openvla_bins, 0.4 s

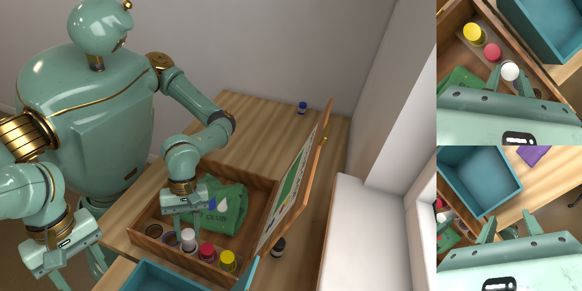R -249 244 503, 16 86 48, -71 44 -56, 55. L -76 220 669, 6 96 28, -98 10 -15, 33. Base. Camera 672, 1 -78 -63

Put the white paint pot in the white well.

128 128 128 128 128 128 129 128 134 133 128 128 128 0 128 128 128
